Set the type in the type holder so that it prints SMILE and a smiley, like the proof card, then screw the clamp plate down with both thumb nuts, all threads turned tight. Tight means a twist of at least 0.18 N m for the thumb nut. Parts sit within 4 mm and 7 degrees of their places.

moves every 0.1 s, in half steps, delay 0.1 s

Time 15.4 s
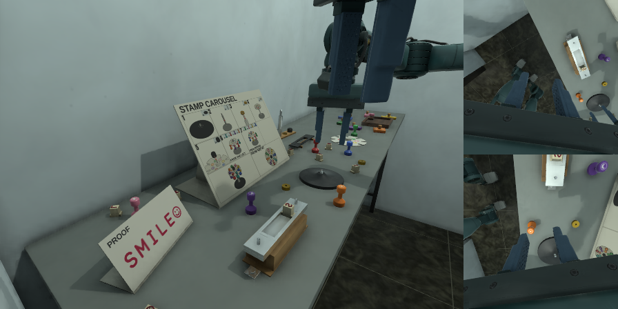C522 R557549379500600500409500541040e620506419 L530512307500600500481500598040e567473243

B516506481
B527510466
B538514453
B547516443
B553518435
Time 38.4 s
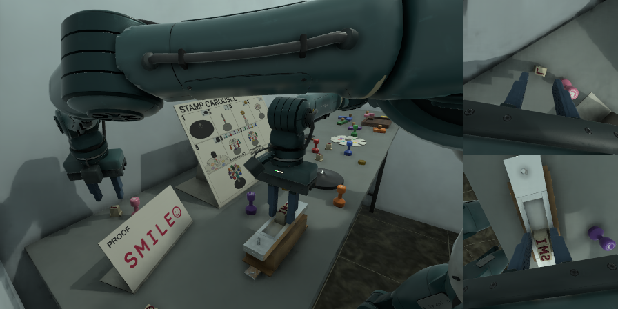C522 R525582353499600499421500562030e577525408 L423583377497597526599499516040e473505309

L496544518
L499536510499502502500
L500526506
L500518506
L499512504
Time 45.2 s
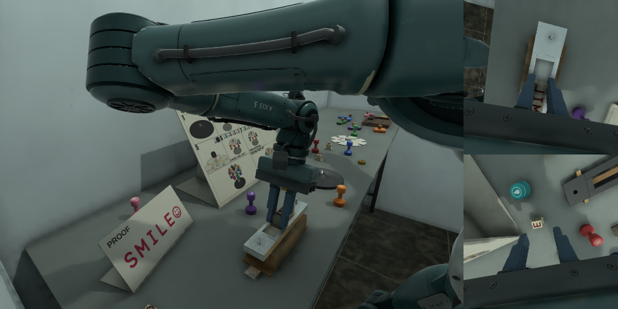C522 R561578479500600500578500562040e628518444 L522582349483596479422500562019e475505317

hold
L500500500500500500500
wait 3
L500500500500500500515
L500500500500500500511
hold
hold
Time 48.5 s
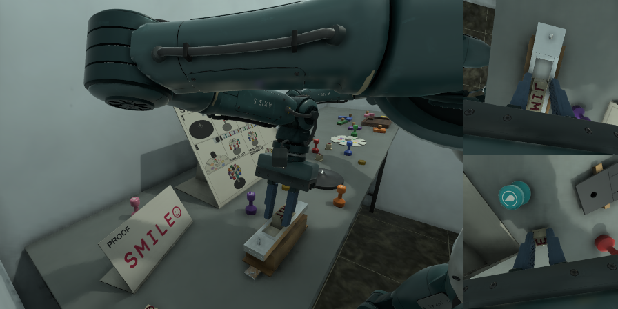C522 R560591479500600500580499560019e624524442 L522579349484597480421500562030e474504317

R488408479500470500500 L469426523503484499500
R472406454500458500500 L451420538506472496500
R458420428498452499500 L438422548508460494500
R444440406498450499500 L429424555510456495500
R438464395498452499500 L426428559510456497500e500472481
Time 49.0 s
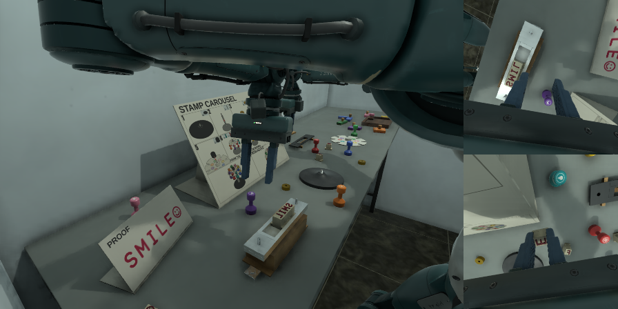C522 R552568466500600501555500583019e625515444 L511559359492598482409500540040e473494308

R435484390498454499500 L423430562510458497500e503470492
R437496391500458500500 L421430561511462500500e504472501
R436498388500462500500 L421430561511464500500e505476510
R437496386500462500500 L421432561511464500500
R435498385500462500500 L421436561510464501500
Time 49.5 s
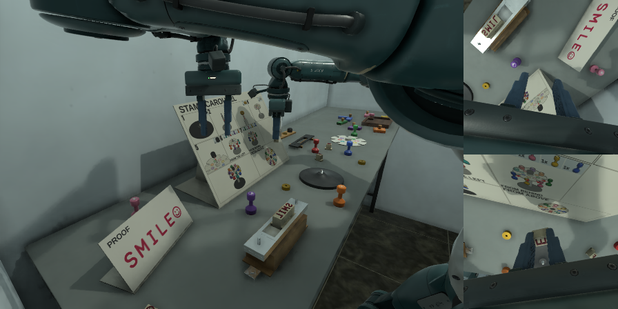C522 R535565436500600500518500598019e611514440 L489539375500600490400501504040e474487306

R434498387498462499500 L423436562509464503500
R434496387497462501500 L427438557508464503500
R436496388499462502500 L432442552508468503500
R436500392500464500500 L450454539508476503500
R440502400500466500500 L467468527505484504500
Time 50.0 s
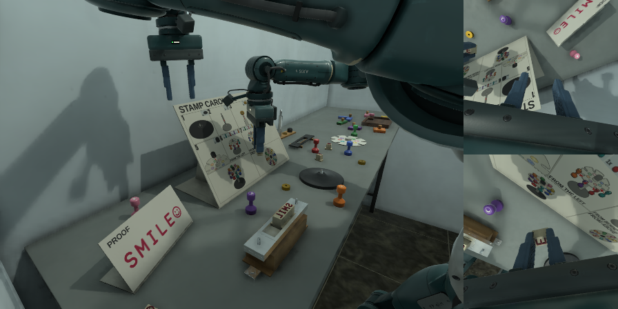C522 R517564405500600500481500598019e591514428 L470523390501600498404501472040e477481317

R454502422499474502500 L483486513
R471500451499484502500 L494496504
R485500478499492502500
hold
hold
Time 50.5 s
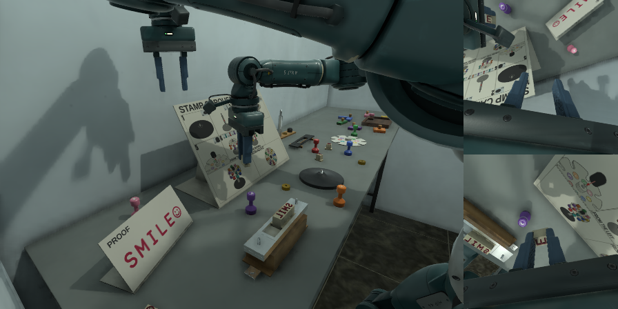C522 R508564390500600500464500593019e579512416 L466520393500600500405500467040e478480320

hold
B499499503
B497494513
B494488528
B491482542
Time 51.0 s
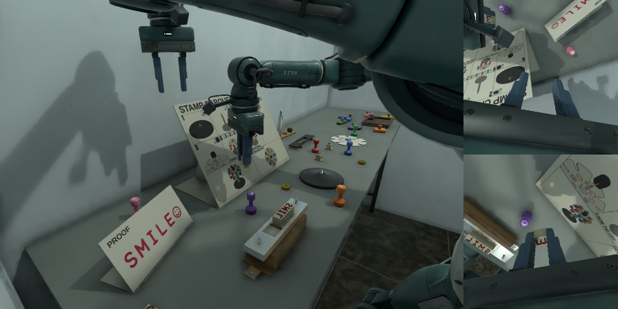C522 R508565388500600500462500592019e578513415 L466520390500600499406500465040e479480318

B488476553
B486472562
B485469569
B484468573
B484468573
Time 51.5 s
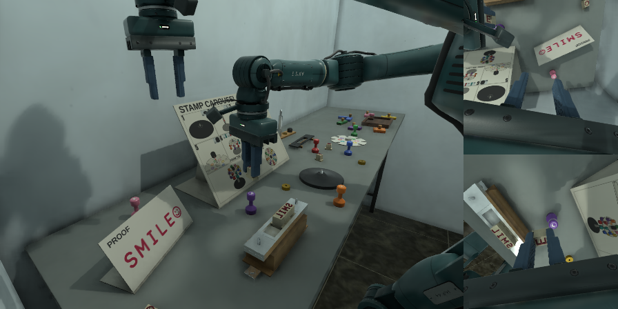C522 R512564370500600500442500582019e574513412 L471520362500600500416500445040e497480297

B485469570
B487471564
B489476555
B491481543
B493487530
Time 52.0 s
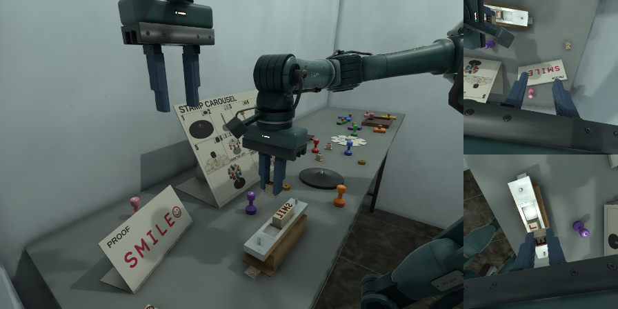C522 R520564351500600500424500566019e570513407 L482520334500600500432500427040e525480276

B496493516
hold
hold
hold
hold
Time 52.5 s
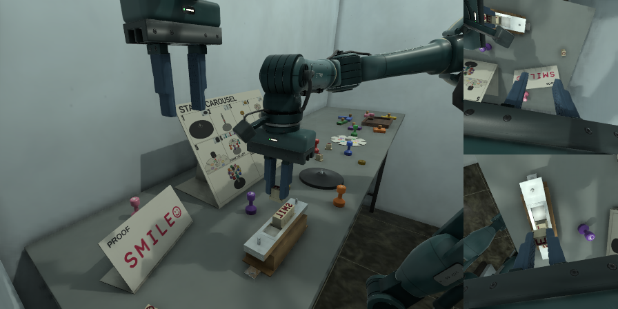C522 R521564348500600500422500562019e570513406 L484520329500600500435500424040e532480272

hold
R498514499
R496526499
R499526497
R499516497
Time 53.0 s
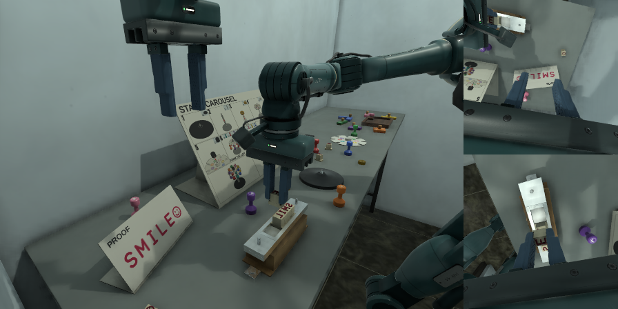C522 R521568348500600500422500562019e570514406 L484520329500600500435500424040e532480273

R500512500
R499510502
R499508502
R500508500
R500508500
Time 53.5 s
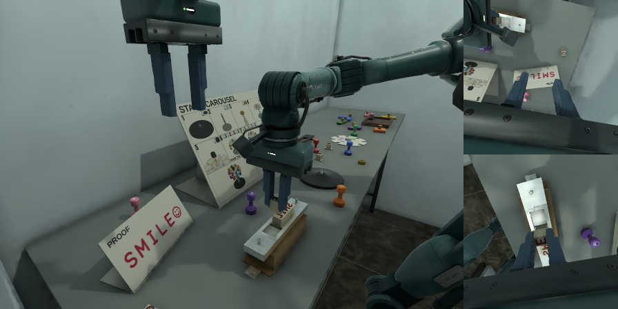C522 R521571348500600500422500562019e570515405 L485520329500600500435500424040e532480273

R500508500
R500508500
R498508499
hold
hold
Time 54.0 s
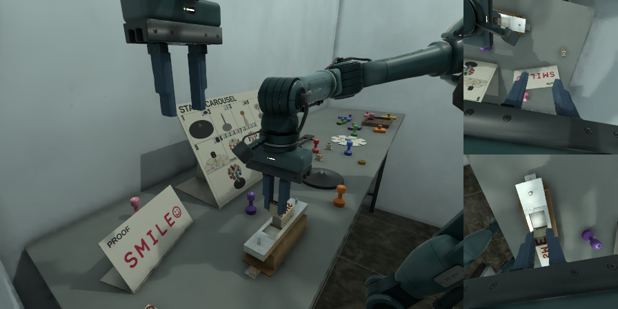C522 R521573348500600500422500562019e570516405 L485520329500600500435500424040e532480273

hold
R498502493
R496506488500498500500
R497512490
R499514497
R500516500
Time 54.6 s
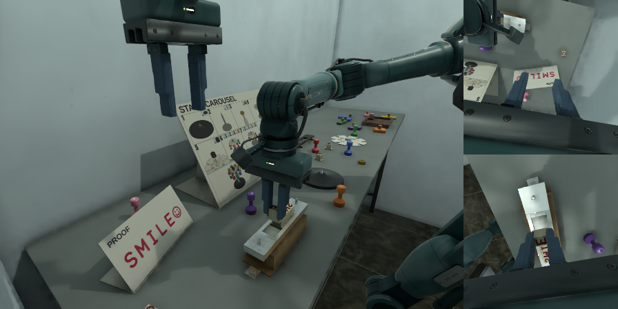C522 R520575346500600500421500562019e570517403 L484520329500600500435500424040e532480273

R500516500
R500514500
R502510501
R502508501
R500508500
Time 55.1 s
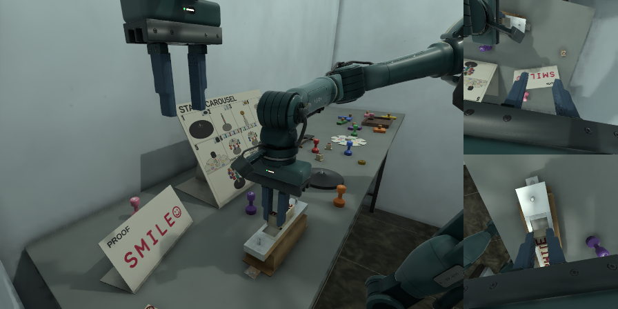C522 R521578346500600500421500562019e571519402 L484520329500600500435500424040e532480273

R500508500
R500510500
R499510502
R501508503
R504508501
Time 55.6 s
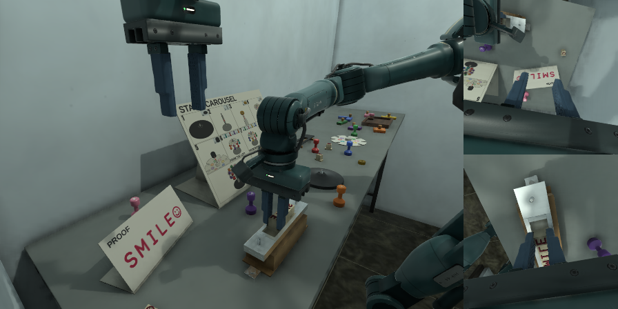C522 R521581346500600500421500562019e571520402 L485520329500600500435500424040e532480273

R502506501
R502504501
hold
hold
R502502501500500500514
R502502501500500500511
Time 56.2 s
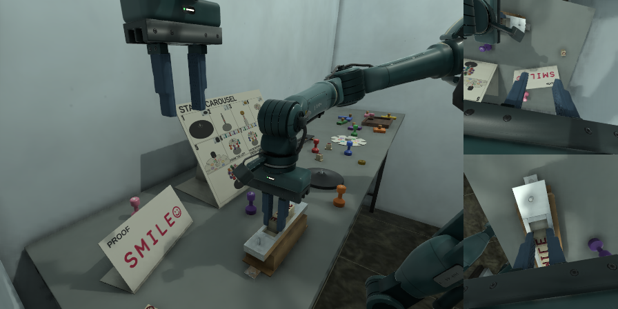C522 R521582347500600500421500562019e571520403 L484520329500600500435500424040e532480273

hold
hold
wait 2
R500478500 L494520494500512500500
R502456505500500500510 L488546485500528500500
R512444526500502500500 L478576471500546500500
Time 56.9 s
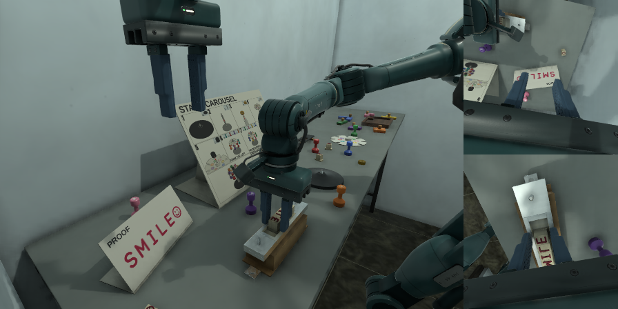C522 R521580347500600500421500562030e571520403 L484521329500600500432500426040e531480272

R527440550500504500500 L471598462500562500500
R539444580500508500500 L468612459500574500500
R549454600501510498500 L468616459500580500500
R556462611501510498500 L469614461500586500500
R558466612501510498500 L470610464502588501500
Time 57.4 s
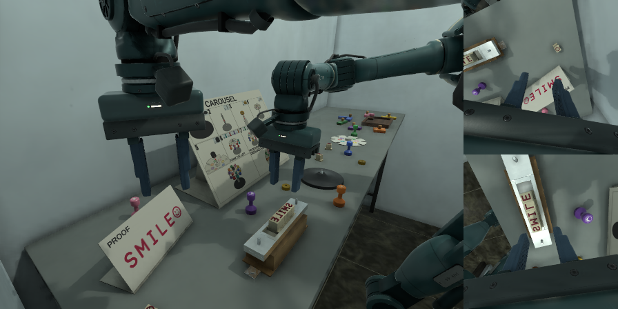C522 R529566363499600500424499566040e574514423 L477548319500600499403500476040e531493267

R558472610501508498500e562498605 L473600469502568501500
R560474611501508498500 L476592472499544502500
R563474609501508498500 L483570483499524502500
R563472609501508498500 L492544493500512500500
R561474609501508498500 L499526497500506500500
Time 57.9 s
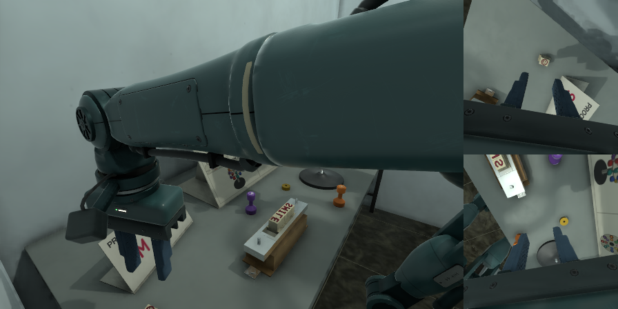C522 R545557393499600500430499571040e591512452 L470574311500600500405500530040e530505268

R557476607501508498500 L500518500
R555478607501508498500 L500510500
R552480597500506500500 L500502500
R540486572500504500500
R525490549501504498500
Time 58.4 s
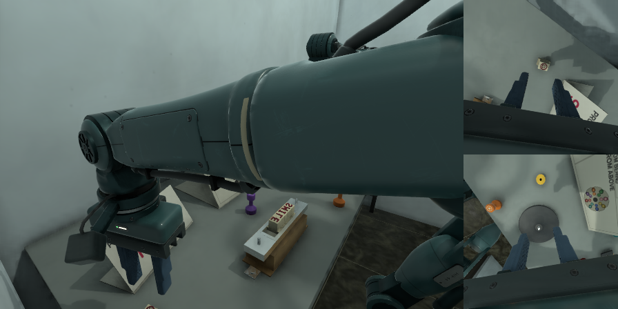C522 R561551421499600500435499576040e617508469 L470578311500600500405500532040e530507269

R510496525
hold
hold
hold
R500500500 L495516496500504500500
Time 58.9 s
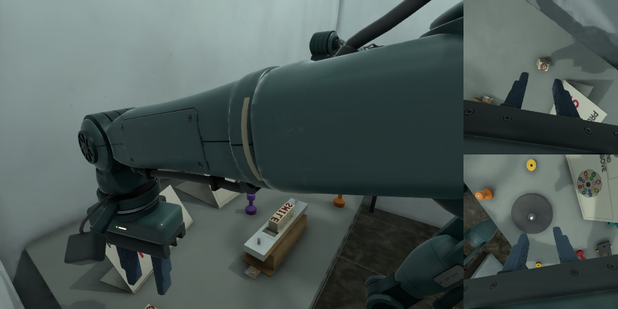C522 R564549428500600500436500577040e624507472 L470578311500600500405500532040e530507269

L493534491500508500492
L493550491500508500500
L493554491500506500500
L496546494
L498536499
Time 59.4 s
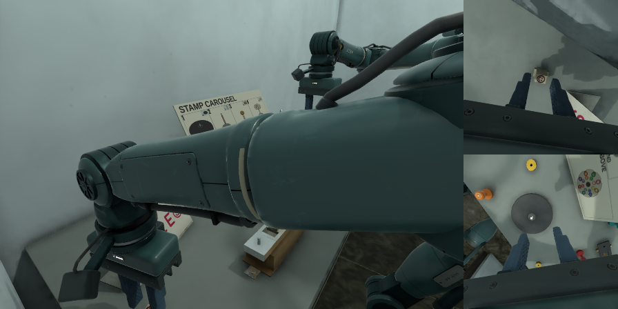C522 R564549428500600500436500577040e624507472 L468589309500600500407500538032e530512272

L500526500
L502518501
L501512498
hold
hold
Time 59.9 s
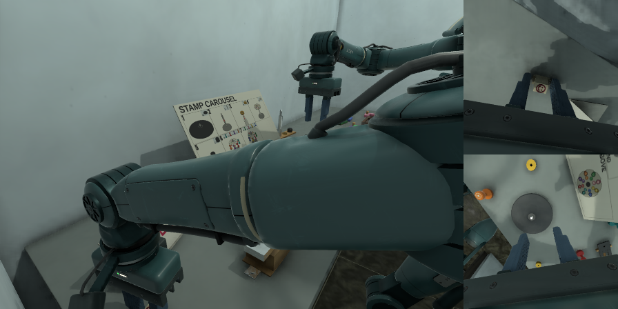C522 R564549428500600500436500577040e624507472 L468594309500600500407500537032e530515274

L500498500502500501476
L500498500
hold
hold
hold
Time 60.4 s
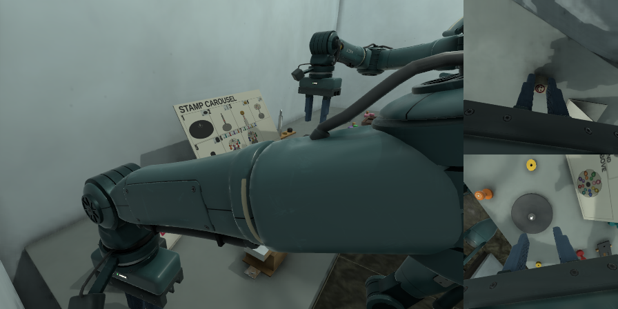C522 R564549428500600500436500577040e624507472 L468594309500600500407500537019e530515273

hold
L500478500
L501454503
L512426508498504499500e499454478
L528412516498510499500
L553414536500514500500
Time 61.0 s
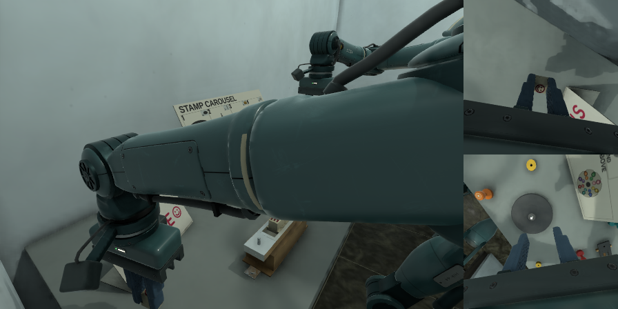C522 R564549428500600500436500577040e624507472 L470582310499600500408500540019e530510270

L579430554500516500500
L595450568501516498500
L601468574501514498500
L606480578501514498500
L608486579501514498500
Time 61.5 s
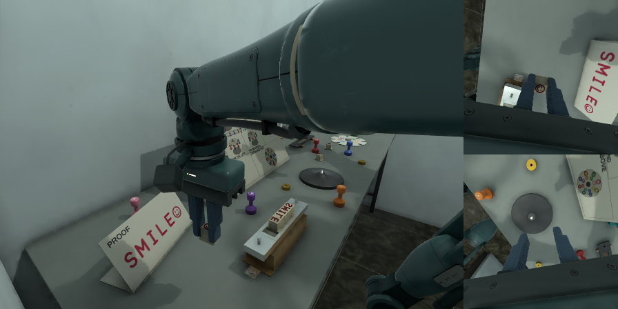C522 R564549428500600500436500577040e624507472 L493567326499600500415499552019e532501263

L605494576499514497500
L599502569499514497500e487496536
L575514550501510498500e489502530
L546522531e493504521
L522524514501502498500e496508511
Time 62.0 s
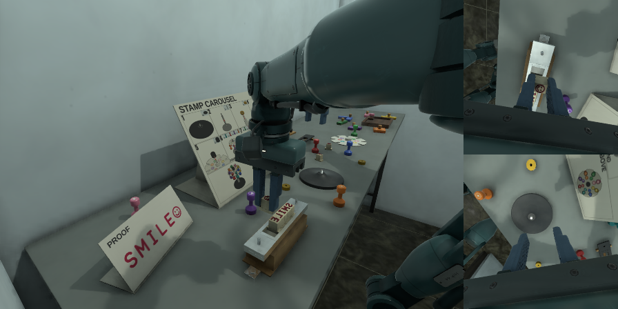C522 R564550428500600500436500577040e624507472 L517568343499600500421500561019e529500270

L507520505e499508502
L502520501e500510500
L498518499
L498512499
hold
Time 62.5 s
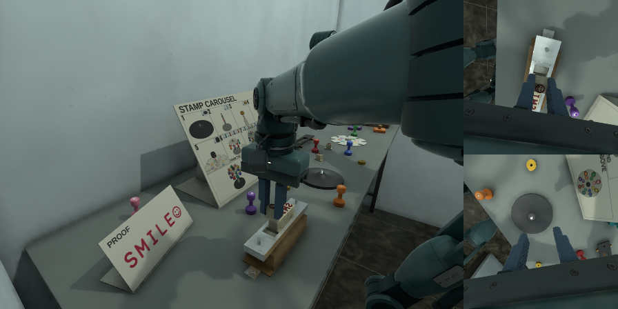C522 R564549428500600500436500577040e624508472 L519573344500600500421500562019e529502271

hold
L496504494
L493508491
L494512492
L499516497
L500518500
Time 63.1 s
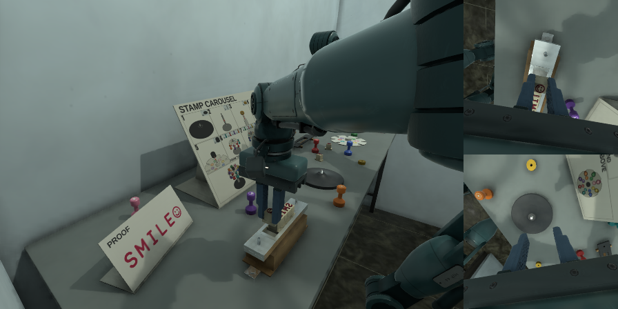C522 R564549428500600500436500577040e624508472 L517575343500600500421500562019e529503270

L500518500
L500512500
L501508503
L501506503
L503506503
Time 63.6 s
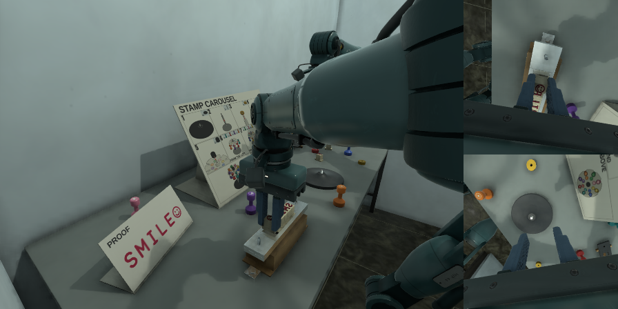C522 R564549428500600500436500577040e624508472 L518579343500600500421500562019e529505271

L502506501
L502508501
L500508500
L500508500
L500510500
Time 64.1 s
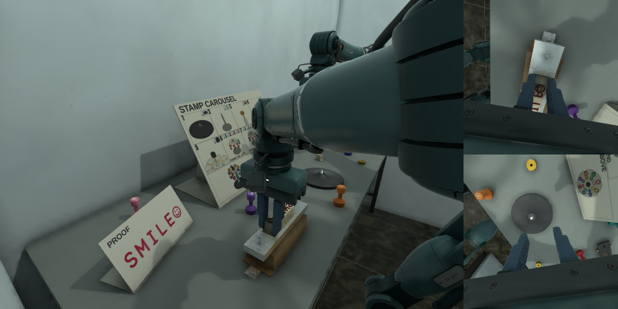C522 R564549428500600500436500577040e624508472 L518580343500600500421500562019e529506272

L500508500
L500504500
hold
hold
L500502500500500500514
L500502500500500500511
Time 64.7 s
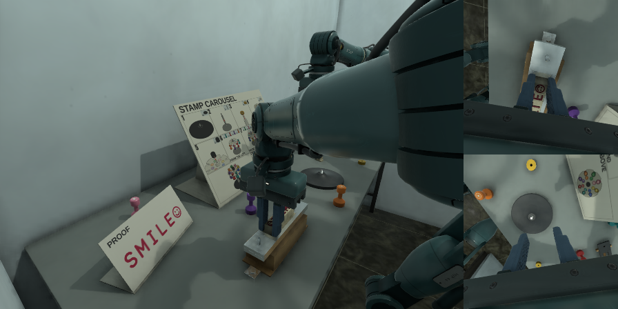C522 R564549428500600500436500577040e624508472 L518582343500600500421500562019e529507272

hold
hold
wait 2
R505506523500498500522 L500480500
R508514550500496500500 L498456499500500500510
R513520581500494500500 L489428496499494502500
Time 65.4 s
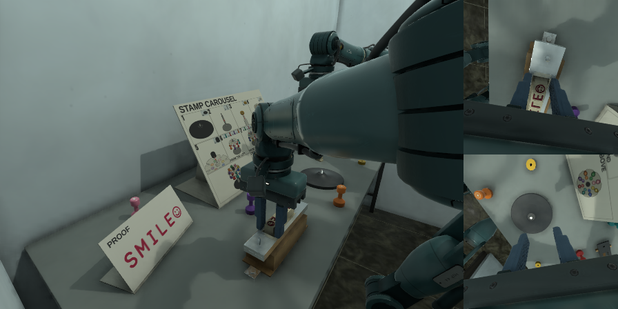C522 R564550429500600500436500577042e625508472 L518581343500600500421500562030e529506272

R516524603500494500500e567492513 L476412489500488500500
R523524621500492500500 L459400483500480500500
R529526627500492500500 L447400477500472500500
R530528630500492500500 L442398473500470500500
R527530626500492500500 L441402470500470500500
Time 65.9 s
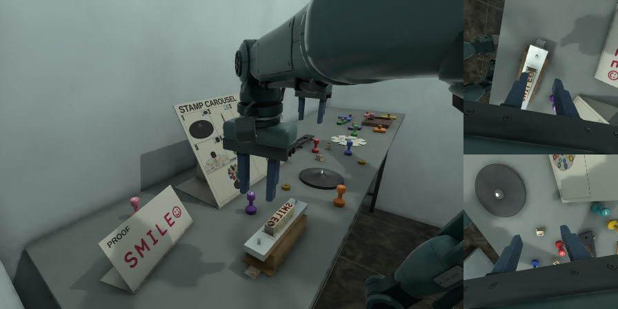C522 R570556458500600500431500573062e643507475 L509557340499600500413499549040e530496267

R527532626502490501500 L437402469500470500500e504458501
R530534625502490501500 L434402470498472499500e502456511
R532534626500490500500 L435404475500476500500e502456518
R527534626500490500500 L440416477500478500500e500466523
R523536614502490501500 L453436483500482500500
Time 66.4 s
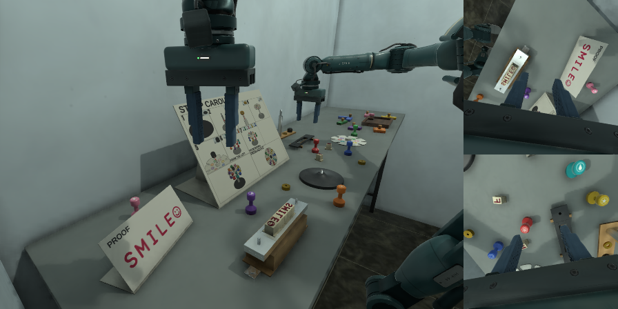C522 R578565493500600499425500566062e651506475 L492530332500600500403500525040e531485268

R519538596502492501500 L472460490500488500500
R512534562 L487480495
R503530527502498501500
R498526506
R497520501
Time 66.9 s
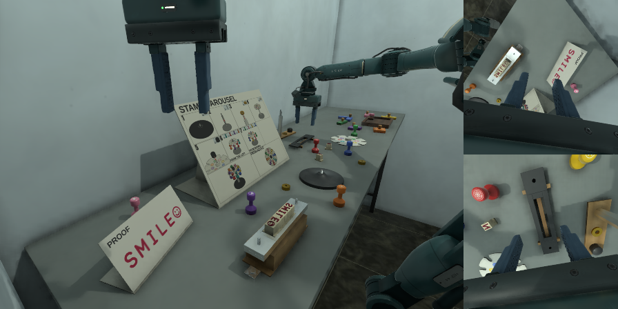C522 R583574514500600499422500562062e646510475 L485519329500600500401500515040e531481272

R500512500
hold
hold
hold
R499522502
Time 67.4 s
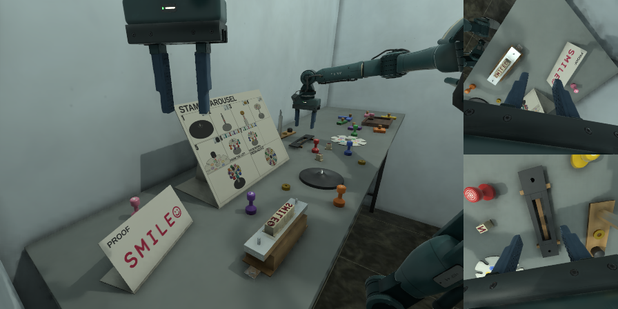C522 R583577514500600500421500562062e645510474 L485520329500600500401500515040e531481272

R499544504500500500492
R499554504
R499552502
R497542501
R498530499
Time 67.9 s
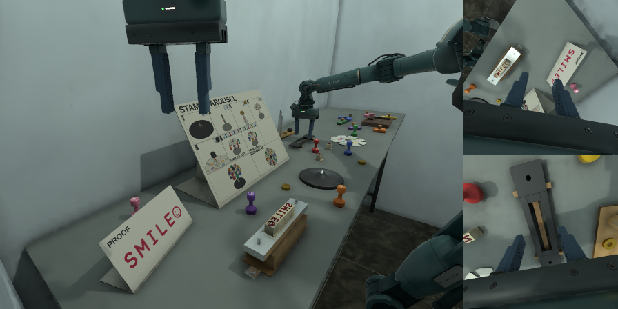C522 R583589515500600500421500562054e643514474 L485520329500600500401500515040e531481272

R498520499
R498514499
R497512501
R499510502
R500506500
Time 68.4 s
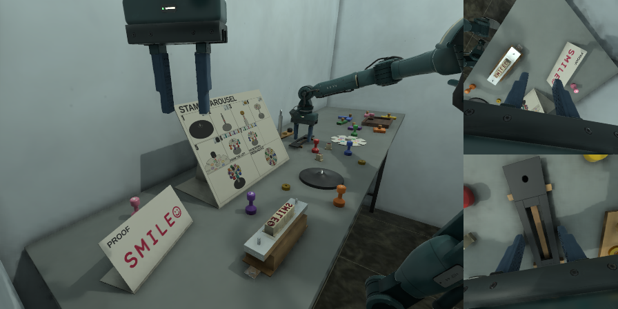C522 R582594515500600500421500562054e641517473 L485520329500600500401500515040e531481272

hold
hold
R500500500500500500475
hold
hold
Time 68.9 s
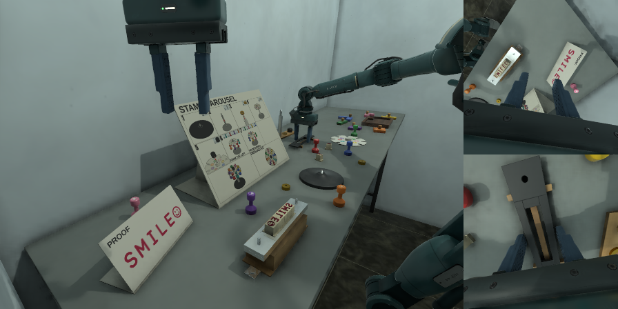C522 R582594515500600500421500562045e640517473 L485520329500600500401500515040e531481272

hold
hold
hold
R502478501
R501452498
R495426485
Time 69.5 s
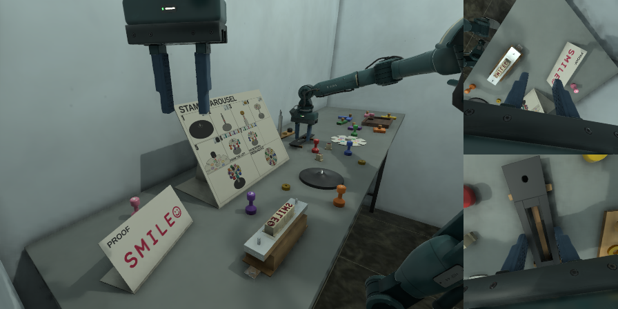C522 R582591515500600500421500562043e641516473 L485520329500600500401500515040e531481272

R486412467
R474420436
R465438407
R459460388e504484501
R458474379
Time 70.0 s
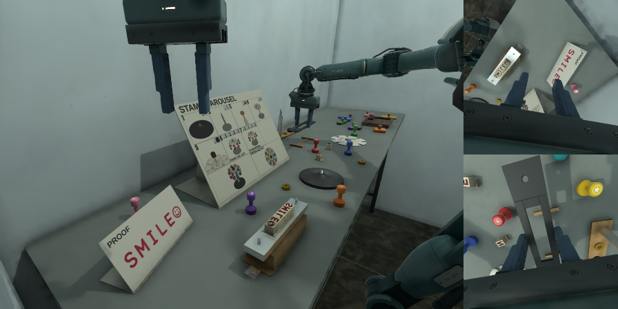C522 R576572499499600501421499562043e647510475 L485520329500600500401500515040e531481272

R457486376
R456496374
R456498374
R455496376
R455494376
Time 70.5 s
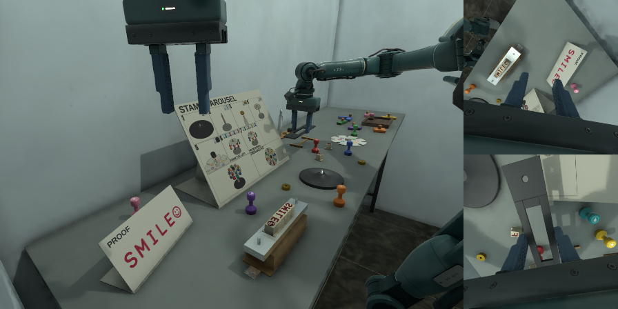C522 R564569465500600500421499562043e640510474 L485520329500600500401500515040e531481272

R456496378e429512485
R456498378e422510481
R457500376
R457498376
R458496379
